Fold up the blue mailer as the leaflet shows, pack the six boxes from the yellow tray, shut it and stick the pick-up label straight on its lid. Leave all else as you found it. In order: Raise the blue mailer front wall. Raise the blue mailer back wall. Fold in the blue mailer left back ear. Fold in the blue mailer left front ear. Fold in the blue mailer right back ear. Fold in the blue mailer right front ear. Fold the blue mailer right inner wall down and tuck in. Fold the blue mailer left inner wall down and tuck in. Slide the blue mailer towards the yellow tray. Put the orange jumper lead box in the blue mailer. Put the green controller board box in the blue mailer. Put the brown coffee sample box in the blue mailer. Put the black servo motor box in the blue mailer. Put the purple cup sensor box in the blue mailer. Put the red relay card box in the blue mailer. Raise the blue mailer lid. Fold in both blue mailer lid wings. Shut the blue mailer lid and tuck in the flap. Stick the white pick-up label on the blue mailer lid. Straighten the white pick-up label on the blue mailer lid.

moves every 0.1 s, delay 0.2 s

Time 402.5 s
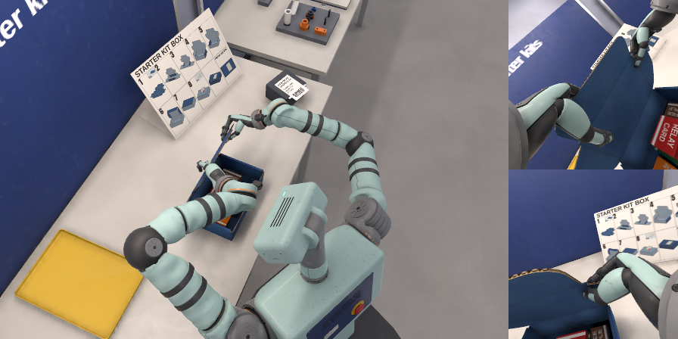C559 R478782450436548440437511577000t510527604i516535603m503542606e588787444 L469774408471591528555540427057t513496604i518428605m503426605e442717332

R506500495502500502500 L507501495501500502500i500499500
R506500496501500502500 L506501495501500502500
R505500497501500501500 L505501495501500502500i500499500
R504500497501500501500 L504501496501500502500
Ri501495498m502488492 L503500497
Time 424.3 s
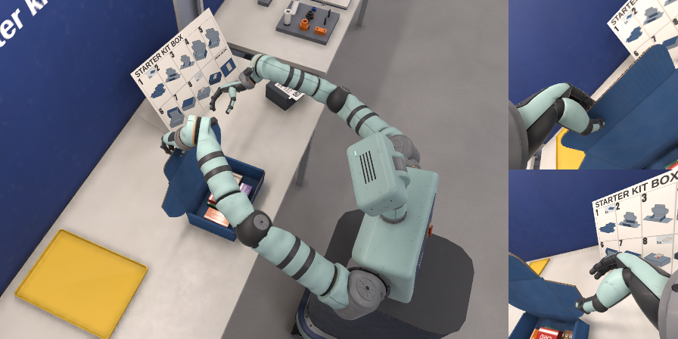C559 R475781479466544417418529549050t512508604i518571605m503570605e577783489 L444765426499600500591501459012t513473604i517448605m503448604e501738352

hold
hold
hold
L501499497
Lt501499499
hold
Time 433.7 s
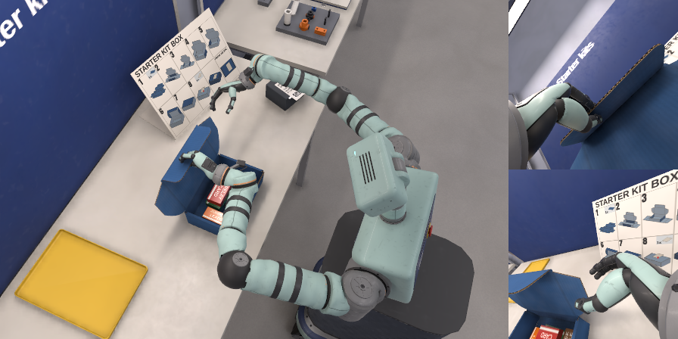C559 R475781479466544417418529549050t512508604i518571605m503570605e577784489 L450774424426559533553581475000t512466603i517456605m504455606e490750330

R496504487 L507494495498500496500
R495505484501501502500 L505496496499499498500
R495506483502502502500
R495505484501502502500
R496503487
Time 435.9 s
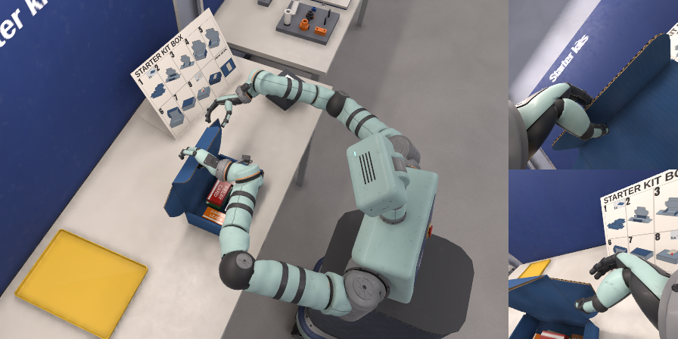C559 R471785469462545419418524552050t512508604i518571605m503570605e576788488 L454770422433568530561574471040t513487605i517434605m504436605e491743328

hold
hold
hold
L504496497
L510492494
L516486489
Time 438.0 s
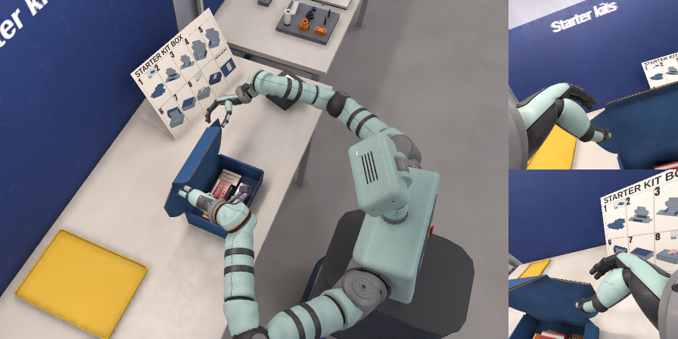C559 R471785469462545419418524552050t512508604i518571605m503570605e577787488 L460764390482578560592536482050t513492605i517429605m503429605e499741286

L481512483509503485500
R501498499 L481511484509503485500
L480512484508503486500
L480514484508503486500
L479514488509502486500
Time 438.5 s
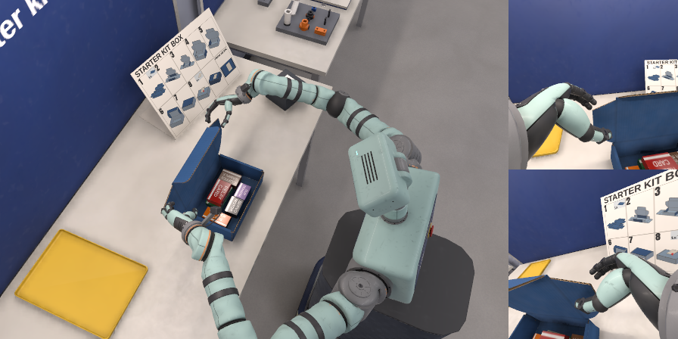C559 R471785469462545419418524552050t512508604i518571605m503570605e577787488 L450770381507569572597511480050t513492605i517429605m503429605e502746278

L477514496509502486500
L478514505508502486500e484518518
L479512512508502488500
L483509515507502490500
L489506511504501493500
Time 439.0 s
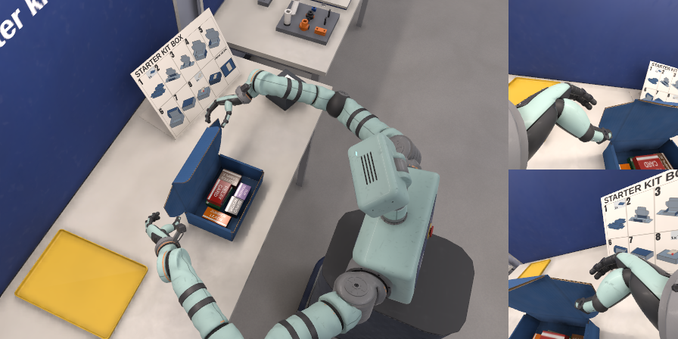C559 R471785468462545419418524552050t512508604i518571605m503570605e576787488 L438779379527552581596488475050t513492605i517429605m503429605e498753280

L495503506502501496500
L499500502
hold
hold
hold
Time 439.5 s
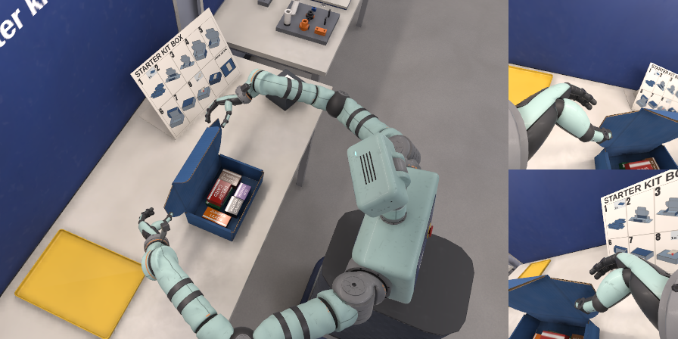C559 R471785469462545419418524552050t512508604i518571605m503570605e577787488 L433781384534544583594480472050t513492605i517429605m503429605e493760288

hold
L502498501
hold
L501498501
hold
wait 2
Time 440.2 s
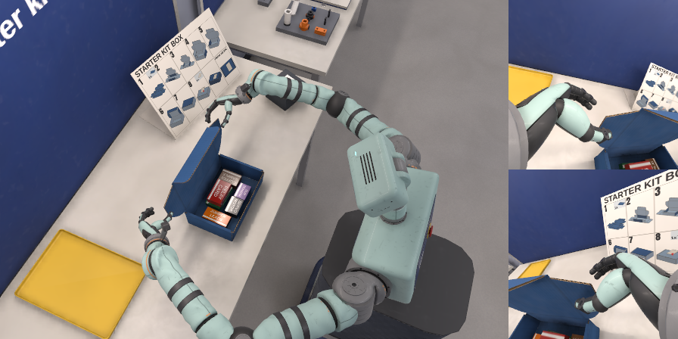C559 R471785469462545419418524552050t512508604i518571605m503570605e576787488 L433781384534544583594481472050t513492605i517429605m503429605e493760288

R502498499500500501500t500507500i500495500m500495500 L504500504501500501500t500494500i500505500m500506500
R503498498501500503500t500512500i500489500m500489500 L507502509501500502500t500488500i500511500m500511500
R504498497502501505500t500504500i500498500m500499500 L510505513501500503500i500512500m500511500
R504497497502501505500t501510499i500494499m500497499 L511507516502500503500t500492499i500504499m500502499
R504498498502500504500t500502500i500496500m500497500 L509506513501500502500t500500499i500502500m500502500
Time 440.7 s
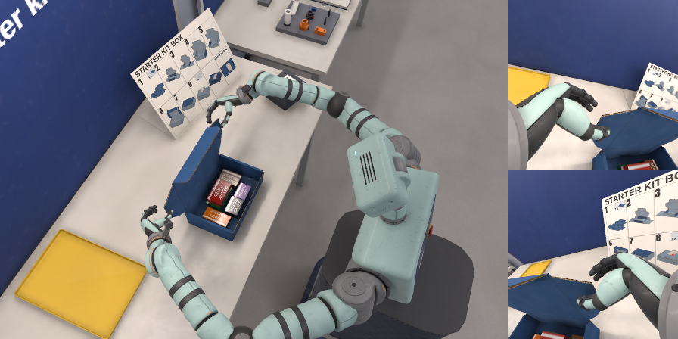C559 R471785468460545420417521552036t512515604i518564606m503564605e577788488 L434782387533544584594483472037t513485605i517436606m503436605e493760289

R503498499501500503500t500503500 L506503508501500502500t500498500i500503500m500502500
R502498499t500501501i500497501 L503500504t501488497i500511498m500507499
Rt500503500i500498500m500499500 Lt500500501i500502500m500502500
Rt501512498i500492498m500497499 Lt500496499i500503499m500502499
Rt500501500i500499499m500498500 Lt499505501i500495501m500498500
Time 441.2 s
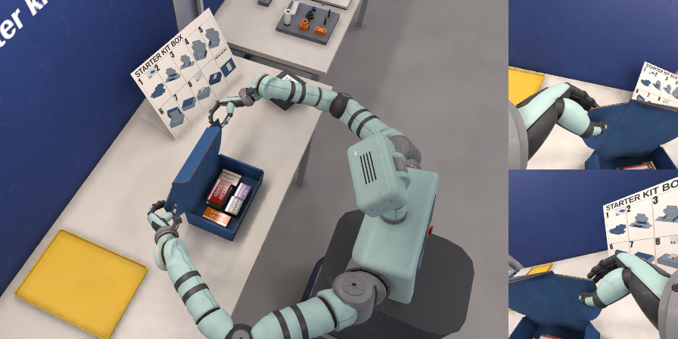C559 R472785467457544421417515553028t513519604i518560606m503561605e580790489 L437785392531543585595487472020t513476603i517445604m503442605e492761290

Rt500498500i500501500
Lm500499501
hold
hold
R502498500
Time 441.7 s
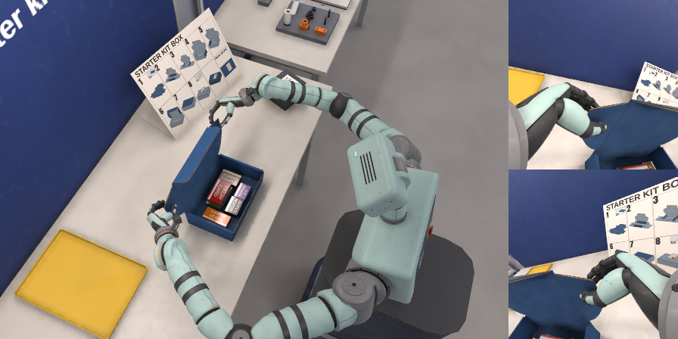C559 R472785467458544421417515553025t513521604i518558605m504559605e580790489 L437785392531543585595487472026t513479604i517441605m503441605e492761290

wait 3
Rt500504500i500495500m500495500 Lt500495500i500505500m500505500
hold
Ri500495500m500495500 Lm500506500
Rt500503500i500495500m500495500 Lt500496500i500505500m500506500
Rt500503500i500495500m500495500 Li500505500m500506500
Rt500503500i500495500m500495500 Lt500497500i500505500m500506500
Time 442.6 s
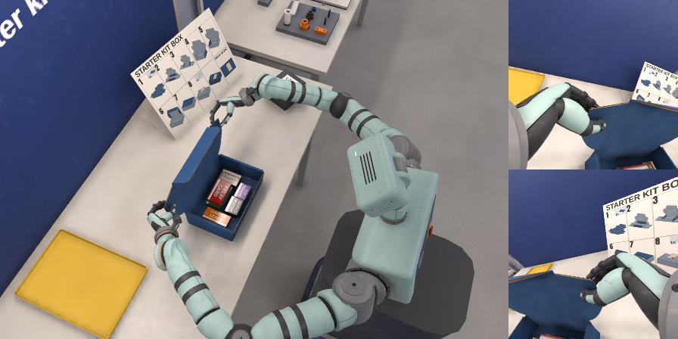C559 R472785467458544421417515553018t513524604i518554605m504554605e580790489 L437785392531543585595487472017t513475604i517446605m503446606e492761290

Rt500503500i500495500m500495500 Lt500497500i500505500m500506500
Rt500504500i500495500m500495500 Lt500496500i500505500m500506499
Ri500494500m500495500 Lt500496500i500505500m500505499
Rt500504500i500495500m500495500 Lt500496501i500506500m500501500
Rt500505498i500496498m500499499 Lt499500500i500503500m500501500
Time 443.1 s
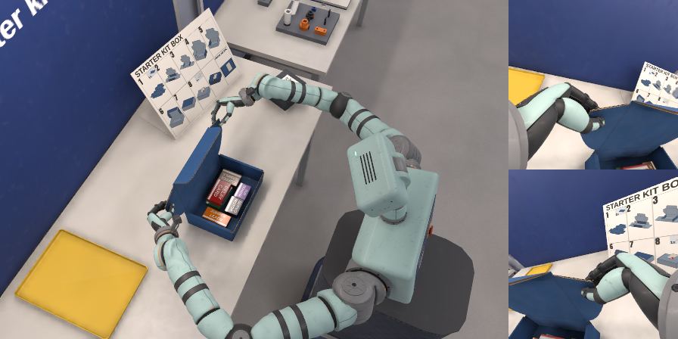C559 R472785467458544421417515553007t513527604i518547606m504547605e580790489 L437785392531543585595487472005t513471604i517453606m503455606e492761290

Rt501515494i499491495m500497497 Lt501490496i500507497m501505498
Rt503524488i499486491m500493495 L502499500t502480490i499513493m501509495
Rt503524488i499485491 Lt504472485i499516490m501511493
Rt503524489i499484492m501491496 Lt504473486m500509494
Lt504473487i500516491m500511495
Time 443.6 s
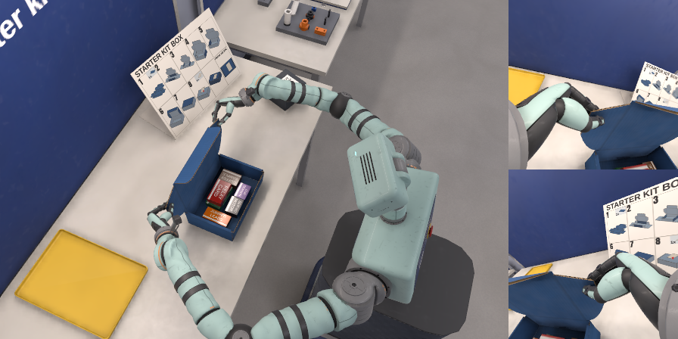C559 R472785467458544421417515553000t513532603i517542604m503544604e580790489 L437785392531543585595487472000t513469604i517459605m504457605e492761290

hold
Ri499484491m501491495 Lm502511494
hold
R502498499501501500500 L502498499499498500500
R503497499501504500500 L503498499499495500500e501487502
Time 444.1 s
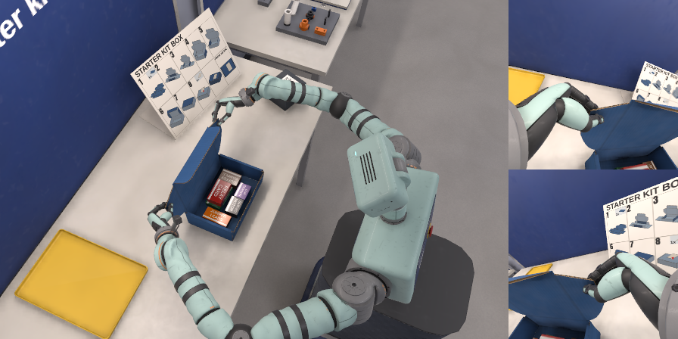C559 R472785467458544421417515553000t513533603i517542605m504544605e580790489 L437785392531543585595487472000t513467604i517458605m506457606e492761290

R504497498501508500500 L504499498499492501500
R505497497501511500500 L505499499498489501500
R505498497502512499500e503500502 L506499498497488500500e506461510
R504498497502511499500 L506499499498489500500
R503498498501510500500 L506499500498490500500
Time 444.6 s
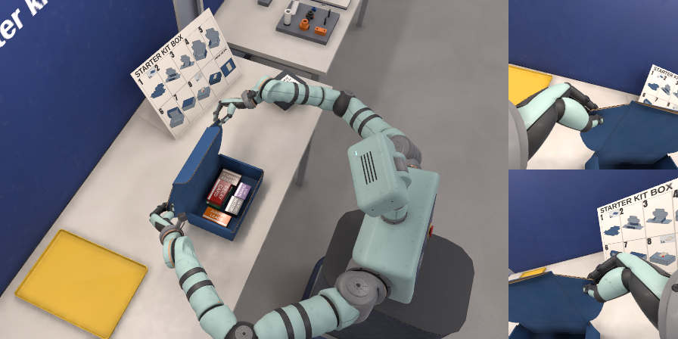C559 R473785467449546427423515563000t513533603i518542604m506543605e583789490 L438785392521545587598487483000t512467604i517458604m501457605e494751290

R503497496501511500500 L507499499498489500500
R505497494502513499500t504523488i498485492m498490494 L507499499499486501500m503513493
R506497493502514499500 L508498500499485501500
R505498492502514499500 L509498501498485501500
R505497491502514499500t505522489m497488493e490499496 L510497502498485501500
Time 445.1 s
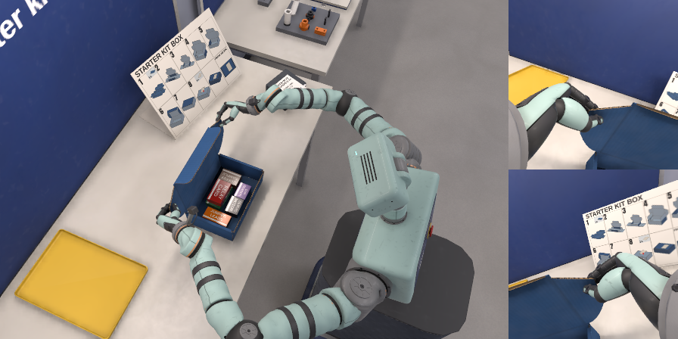C559 R474785465435548442439513578000t512533603i518542604m507544605e584789491 L440785391501548588599488505000t512467604i517458604m502456606e495747289

R506497489502514499500 L511497504498485500500t505475487m500515491e493507512
R506497488502515499500 L513497506498486501500e489524513
R505498487501515499500t507521490m503489494 L515497508498486501500e485552515
R505498487501513499500e481507486 L514497507499486501500e485574522
R504499487502512499500e479514482 L511498505499487501500e491581530
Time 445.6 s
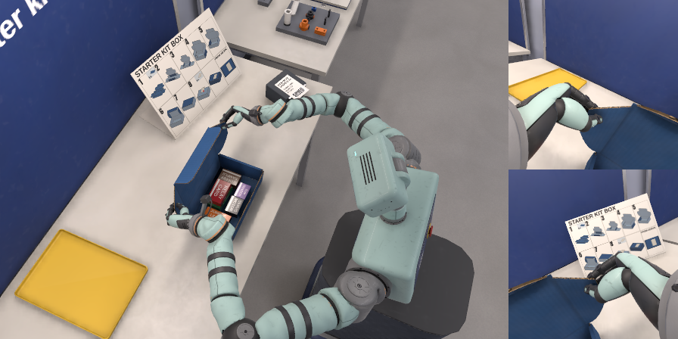C559 R477784462422551464464511593000t511534602i518542604m501545605e580790489 L444784391476551583594491533000t511466603i517457605m503455606e493753291

R503499489502510499500e480516482 L508498503499490500500e498569532
R503498492501507499500e485513485 L507499502500492500500e502549528
R502498494 L505499501500495500500e503529519
R502498496500501500500
hold
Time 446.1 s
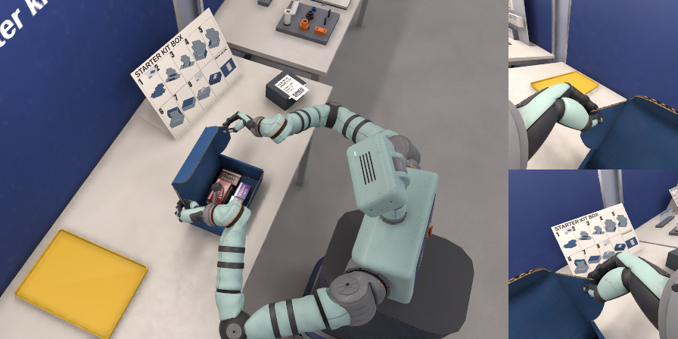C559 R478784458417553482485509598000t513533603i518543605m504544604e571795482 L448783393458552574585493552000t512466603i517457605m503457605e490787304

hold
hold
R500499496500501499500e494506493 L503499501500499499500e501510508
R501499494500502499500 L505498502500497500500e503517515
R501499492500503499500e490510487 L507499503499496500500e505523521
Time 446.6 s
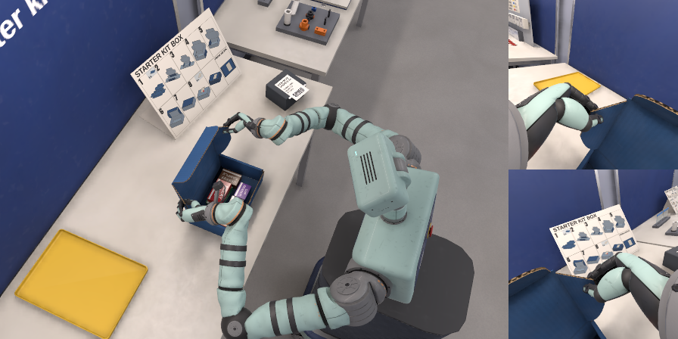C559 R478783458416552484486508599000t513533603i518543605m504544604e570796481 L448783394457552574584494554000t513466604i517457605m503457605e490789306

R502498491501504499500e488512483 L508498503499495500500e507526526
R502498490501505499500e487512481 L508499504499495500500e509526529
R501498489501505500500e486512479 L508499505499495500500e511524531
R500499487501505500500e486514475 L509500506499494499500e512521531
R500499487500505499500e486514472 L509500508499494499500e513517531
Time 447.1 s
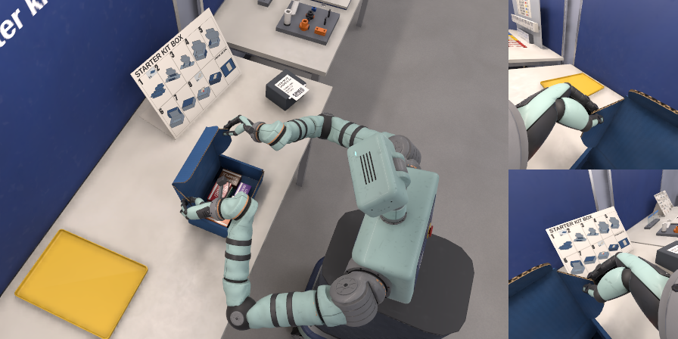C559 R479783455416554491494508600000t514533603i518543605m504543604e565801474 L451783395451552569579495560000t513466604i517457605m503458605e493801318

R499499487500505499500i497483491e487511473 L508499509499495500500e512513528
R498500487501505499500e489508476 L507499509500495500500
R497500488501503499500 L506500508500497500500e508506518
R498499490t502525488i497483491m500493496 L505500506500499499500
R499499492 L504500504500500499500t501475487m502512493
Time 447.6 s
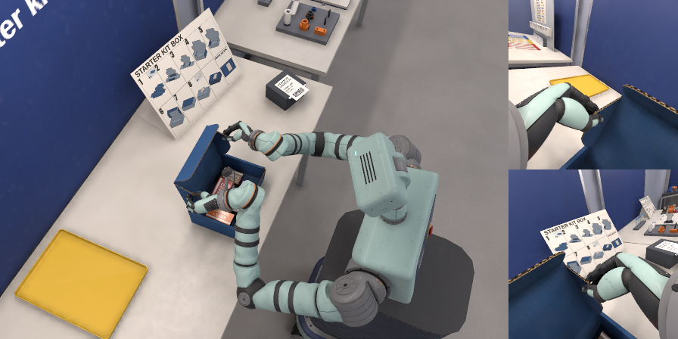C559 R478783450416554501505507600000t515531604i519543605m504542604e558809460 L454783399443553563572496569000t514467604i517457605m503458605e500809333

hold
hold
R499500494499498500500
hold
hold
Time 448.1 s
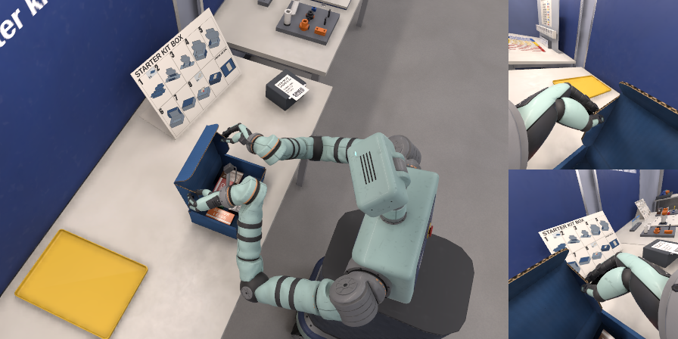C559 R477783449416554504508506600000t516532604i519544605m505543604e556809457 L455783400441553560570497571000t514466604i516456605m503457605e502811337

R502500494500497500500t500524488e502503498 L505501502501502500500e502503500
R504501492501497502500 L508501502502502501500
R506502490501497504500e506509499 L511502501503502502500e505509497
R509504490501497505500 L513504499503502504500t500476488
R513506489502497506500e513516501 L516506497503503506500e508515490
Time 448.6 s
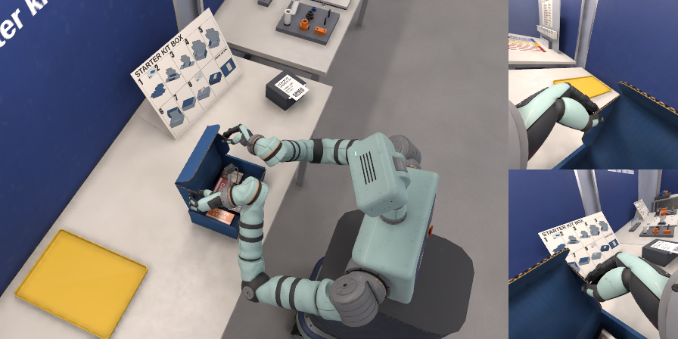C559 R478783448415553505509505599000t516532604i519544605m505544604e557811455 L456783400440552561570498572000t514466604i516455605m503457605e503812338

R514508488503497507500e516518500 L518507496503503507500e511518489
R515510488503496508500e518519501 L519509496504503507500e512519486
R515512488503496508500 L519511496504503507500e512519484
R515514488503497508500e521518502 L518513496504502508500e513518482
R513515489503497507500t499523488e522518500 L516515496504502508500e513516480
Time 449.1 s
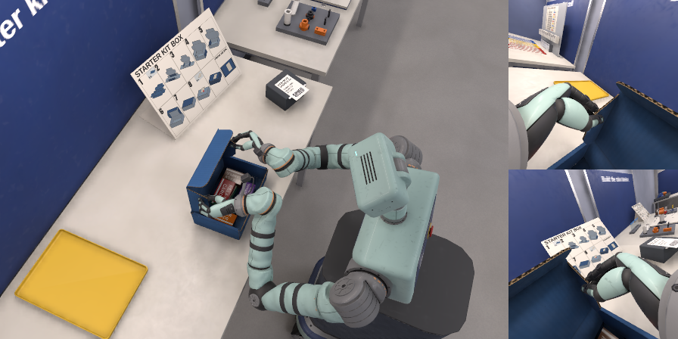C559 R484786445409542508509501600000t516532604i519545605m505544604e564820454 L463785397434541563570503571000t513466604i516455605m503456605e508821333

R511515490503497507500e521516502 L514516497503503507500e513515481
R509515491503497507500e521514502 L512516498503503506500t500476488m502514492
R506515492503497505500 L509516499502502505500e511511485
R504513492503497504500e514507503 L507514500501502503500
R502512493502497503500 L505513501501502502500e508507490
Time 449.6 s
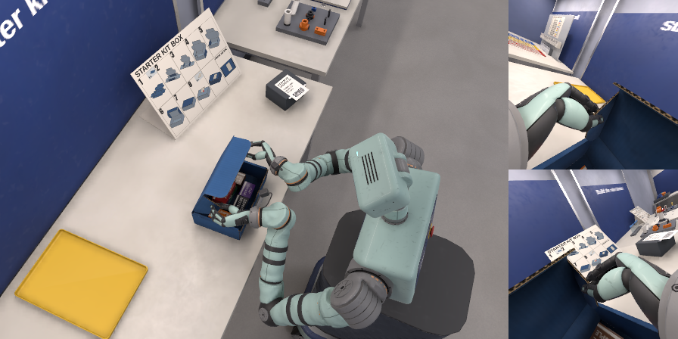C559 R494792441403523510509495599000t515532603i519545606m505544605e576830455 L472792393428522566569510572000t513466604i517455605m503456606e515829323

R500510494501497502500e509505500 L503510501501502501500
L501507502
R497504496 L499505502499503498500
hold
hold
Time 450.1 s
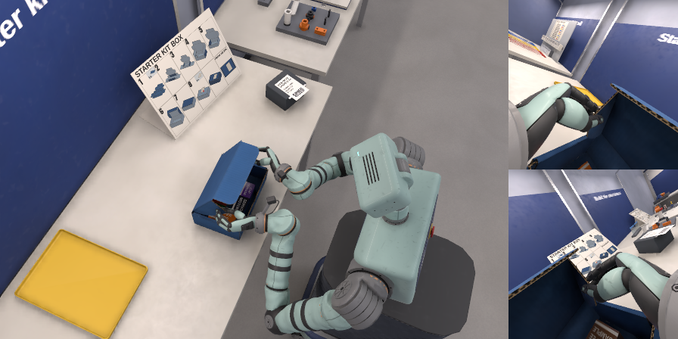C559 R497796440402515511510492599000t515532603i519546606m506544605e582833455 L475795392427514566568512572000t513466604i517455605m503456606e519833319

R498503495e502502499 L501505502499502499500e505504500
R500505494501497499500 L503506501499502500500
R501507494502497501500e509504500 L505507500500502501500i499519491m502515491e509506495
R503508494502497502500 L507509499500502502500
R504510494502497503500e514507498 L508511499501502502500e510507491
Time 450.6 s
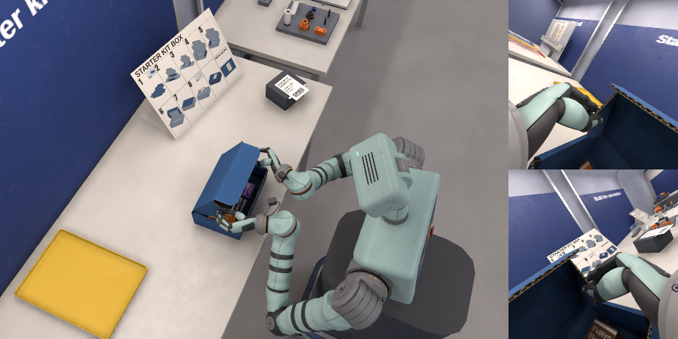C559 R497797440402515511510492599000t515532603i519546606m505544605e583834454 L476796392427513567568513572000t513466604i517455606m503456606e520834318

R503513494502497503500e517510494 L507512499501502503500e512508491
R503514494502497503500e517510491 L506514500501502503500e515509491
R502514494502497503500e517510490 L505514500501502503500e518509492
R500514495502497503500e516509489 L504514500500502503500e519509493
R500513495502497502500e515508489 L503513500500502503500e518509494
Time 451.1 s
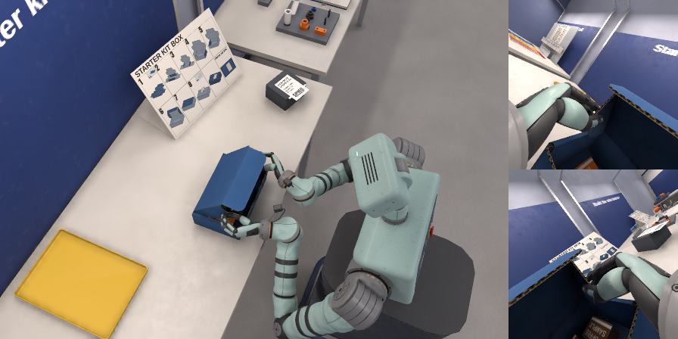C559 R500802438401504511511488599000t515532603i519546606m505544604e592839451 L479801390426504567567516573000t513466604i519454606m503456606e527838313

R499511495502497501500e513507489 L502512501500502502500e516507496
R498510496502497501500e511506490 L502510502499502501500e515506498
R498509496e509504492 L501508502499502500500
R498507497501497499500 L500507501499502500500e509503499
R498505497t500522489i497479489e503502498
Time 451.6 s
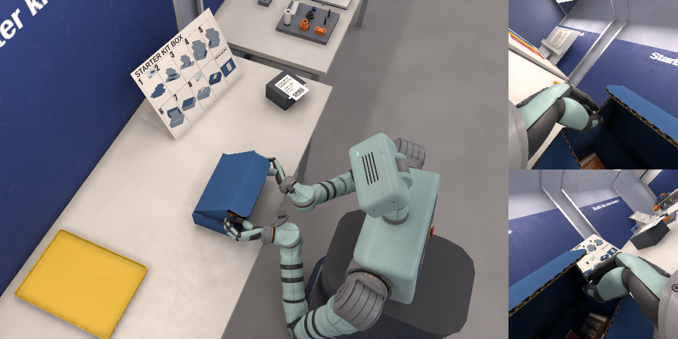C559 R502807437401496511511486598000t515532603i519546606m505544604e600844444 L481806390426496567565519573000t513467604i519454606m503456606e537843311

hold
R497503497500498498500
Ri498477487m499492496
R498502498t500517493i499482492m499494497 Lt500482492i498515494m501512493
R500500499t500506498i500494498m499498499 L500500501t500494498i499505498m501504498
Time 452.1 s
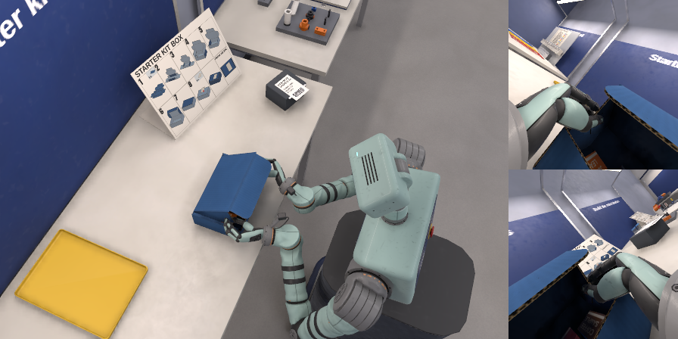C559 R502808437401495511511485598000t515532603i517546606m505544604e601845442 L481807389426494567565520573000t512467604i519454606m503456606e539844311

R502498501t500499500i500501500m500501500e505500499 L501498500t499500500i499500500m499500500e505501500
Rt500499500i500501500m501502500 L501498500t498501500i497498500m497499500
R503499500t500498500i500502500 L502499499i499498500m499498500
R509499500t500497500i500502500m501503500e510503496 L504500495t499502499i499498499m500497499
R517498501t499494500i500506499m501507500e519505492 L507500490t500506500i500495499m500492499e512504494
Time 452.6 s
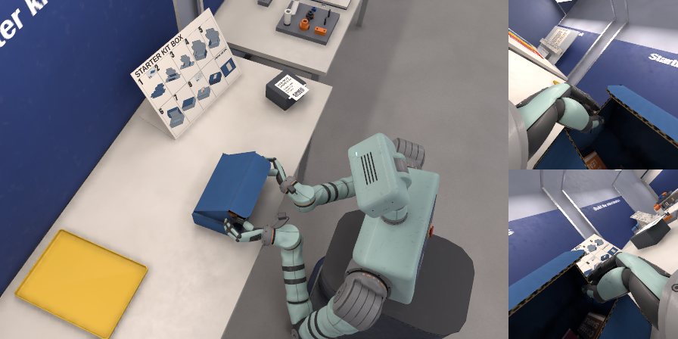C559 R502808438401496510510485598003t515531604i518548606m505545604e602845441 L482806389427495568566520572003t513469604i520452606m503455606e541844311

R523495505503498498500t499489501i500512499m500510500e525503498 L511498484t500512500i499489498m500486499e520505491
R523492510505495496500t498491501i500510499m499510501e527500507 L512494480499500499500t500515501i499486499m500486500e522505490
R515491513507493493500i500506500m498508501e521497516 L507487481497500496500t500510500i499490500m500490500e518504495
R506491514509492492500 L501482484496501494500t500505500e512503503
R501493510506494495500 L499486490497501496500
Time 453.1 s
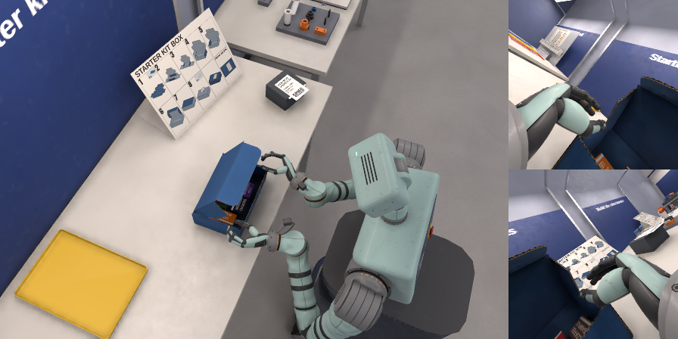C559 R511806440400500505505481598022t514522604i518558605m506555605e613846441 L486805383428497569567520571024t513479604i519442605m503442605e548846307

R500497503502498498500m499501500
R501498499 Li500501500
hold
hold
hold
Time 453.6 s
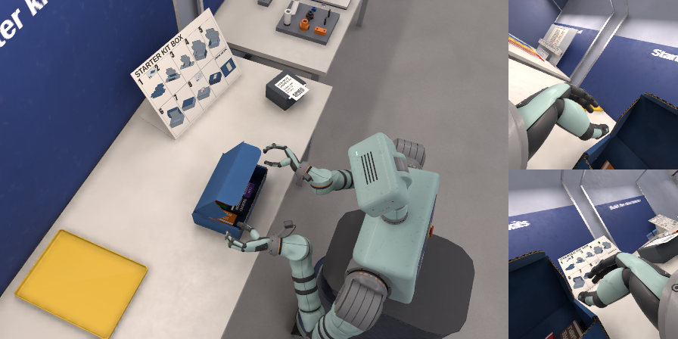C559 R513804444400508497495473596028t513519605i518560605m504559605e617844449 L486801379428504570569519570034t512484604i518437605m503437605e551847308

hold
L500500499
hold
hold
hold
R499497502503497498500t500505500i500495500m500495500 L498493500499501499500
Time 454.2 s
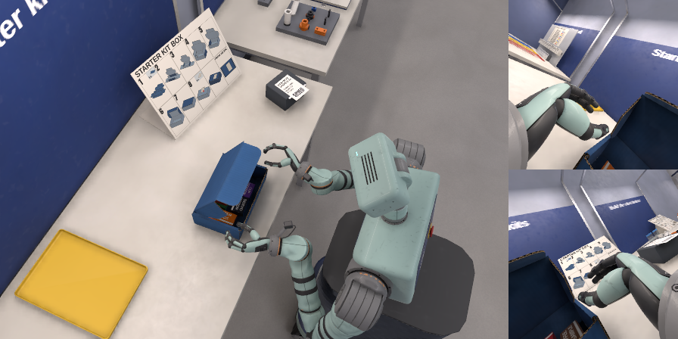C559 R513804444400508497495473596028t513519605i518560605m504560605e617844449 L486801379428504570569519570034t512484604i518438605m503437605e551847307

R498495506506495496500 L494486499497501497500
R497493510508493494500t500505500i500495500m500495500 L491480498496501495500
R495492512509490493500t500504500i500494500m500495500 L489475498495501495500e482496523
R494491514510489492500t500504500i500495500m500495500 L489473497494501494500e472492521
R494491514511489491500t500504500i500494500m500495500 L490472497494502494500e464488520
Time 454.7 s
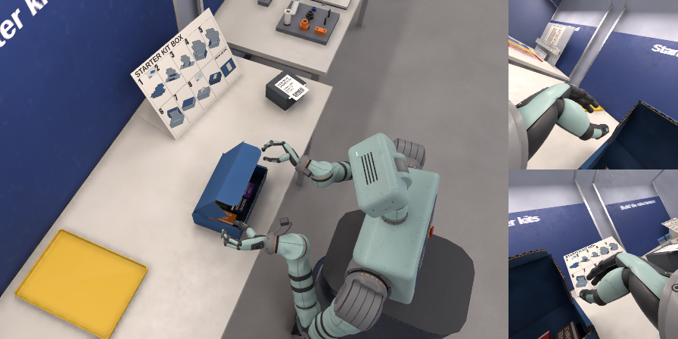C559 R512803447402516489484465592018t513524605i518555605m504555605e617841457 L482795378430511570571518568034t512484604i518438605m503437605e548846312

R495490513512489491500t500505500i500494500m500494500 L492472501493501494500e462484524
R495490512512489492500t499505500i500494500m500495500 L494472506491501495500e463480530
R492491511511488492500t499505500i500494500m500494500 L496471508491501495500e465477532
R490492508511488491500t500505500i500494500m500494500 L496471509490501495500e468474533
R488491506512489491500t500505500 L498474510490501496500e475475530
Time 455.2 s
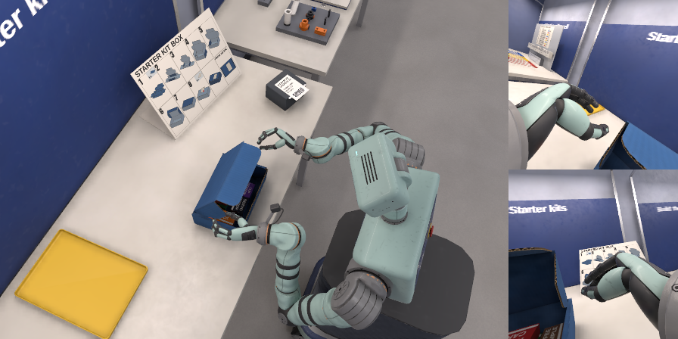C559 R509800453409534476461452579005t513530605i518547606m504547606e618822480 L478782379434527570575520563034t512484604i518438605m503437605e530839326

R486491506512489491500t500503499i500496499m500498499 L502480511490502498500
R486490505512488491500t501513495i499491496m500495497 L506487511489502500500
R486489503512488491500t502517493i499490495m500495497 L510493512489503501500
R486490503511489491500t504529485i498481490m501491495 L512496512490503502500
R486490503511489490500 L512496512490504502500
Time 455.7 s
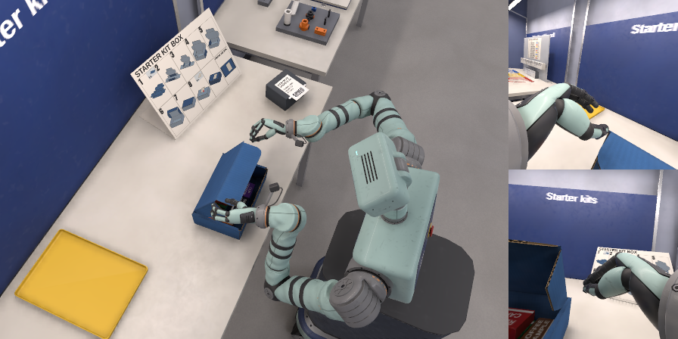C559 R501796458425557466435446553000t512535604i518541605m503541604e614796495 L478771387438545564578529555034t512484604i518438605m503437605e520827342

R486491503512488490500 L512496512489504502500e496493507
R487492503512488491500t505522488i498484491m502493496 L513497512489504502500
R487492503512488491500t505520489i498486492 L513497512490504502500
R486492501512489491500 L513497513490504502500
R484494497512489491500 L513497513490504502500
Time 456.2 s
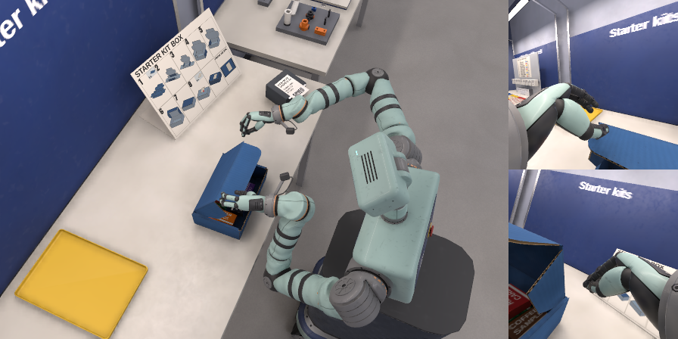C559 R494793461444576466417450525000t510541602i517538604m502540604e606772499 L485771394440555557580543542034t512484604i518438605m503437605e519824348

R483498492512489491500t505521488i498486492 L512498512490504502500
R483499488512489491500 L512502513490505502500
R483500487512488491500i498486492 L511505515490505501500
R483500486512488491500t506521488i498485492 L511507516490505501500e498497503
R483501486512489491500 L511507516490506501500
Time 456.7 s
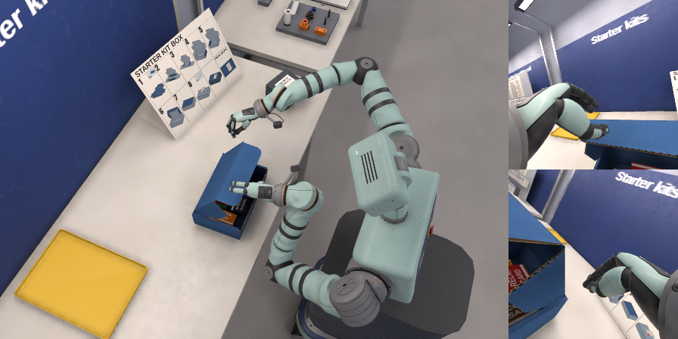C559 R486793460465590475407463497000t510541602i517538604m502540604e593755495 L492772402442564550581553526034t512484604i518438605m503437605e521821354

R483502485512489491500 L511508516490506501500
R483501483511489492500t505520489i498486492 L511508517491506501500
R486503476510490493500t505519490i498487493 L510508515491505501500
R489505470509492494500 L508506513492505500500
R493504473507494495500t505520489i498487493 L506503509494504500500
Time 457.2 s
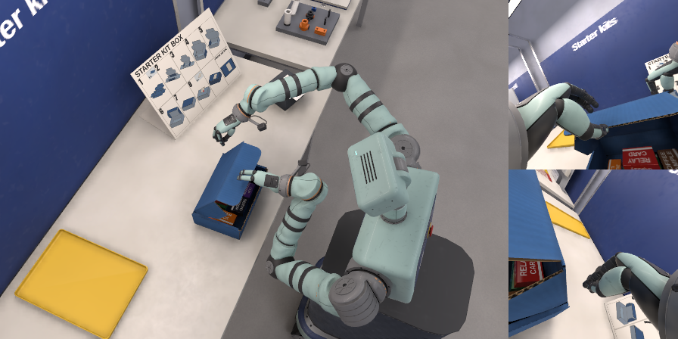C559 R476794453485598489406482470000t511541602i518538604m502540604e575754488 L498777411444571543581558507034t512484604i518438605m503437605e522820356

R496501481505496497500t505519489 L505501505496502500500
R498500490t505519490i498487493m502494496 L504500502
L502499500500501500500
Rt505519489m502493496
Rt505520488i498485492
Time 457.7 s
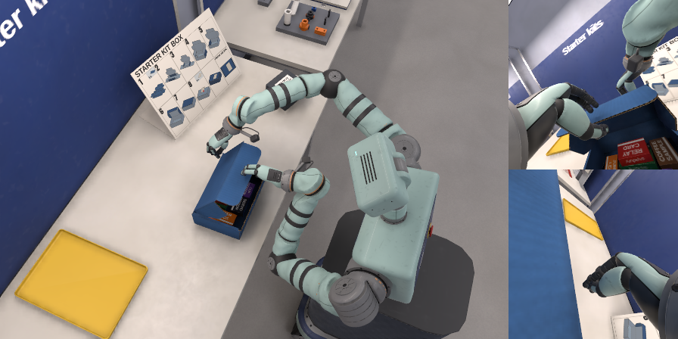C559 R473796443492600498408492461000t511542602i518538604m502540604e564753480 L500779415446575539581559499034t512484604i518438605m503437605e523820358

Ri498486492
Ri498485492
Rt505518490i498486493 L501498498
Rt506521488i498485492m502492496
Rt505516492i498488494m502494497
Rt504508497i499494497m502497499
Rt503507498i499495498
Ri499495498
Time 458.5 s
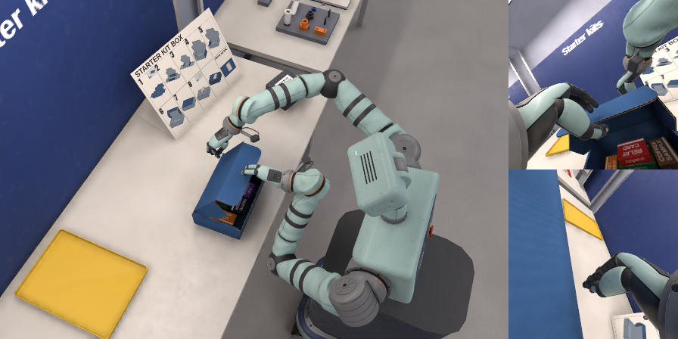C559 R473796443492600498408492461000t511542602i518538604m502540604e564753481 L500779415446575539581559498034t512484604i518438605m503437605e523820358

Rt504515493i498489495m501494497
Rt503506497i499494497m501497498
Rt502500500i499500500m500499500
R501499497t502502499i499499499m500498499 L501501498
R501500495t503509497i499495498m500496498 L501505498e494502492
R502500493t504515493i499489495m501494496 L503509498
R504501491t505520490i498486493m501492496 L506512496501500501500
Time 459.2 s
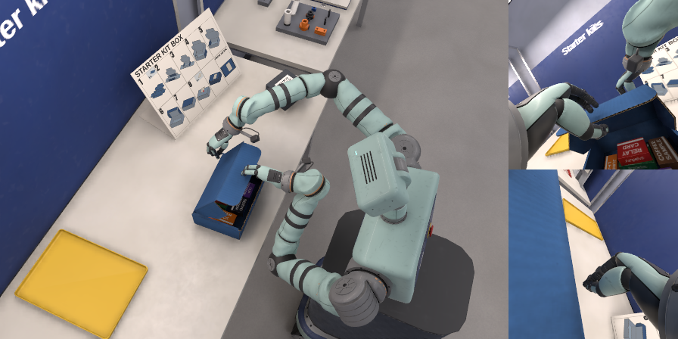C559 R473797443492600498408492461000t511541603i518539604m503541605e564753480 L500780415446575539581559498034t512484604i518438605m503437605e523820358

R506502491t503509496i499493497m501496498 L509513495
R506502490t504510495i500492496m501495497 L510513495m501501500
R506503490t504506497i500495498m501496498 L510514496501500501500
R506504491t504513494i500491496m501494497 L508515496
R505504491t506521489i499485492m501491495 L506515497501500501500m500502500
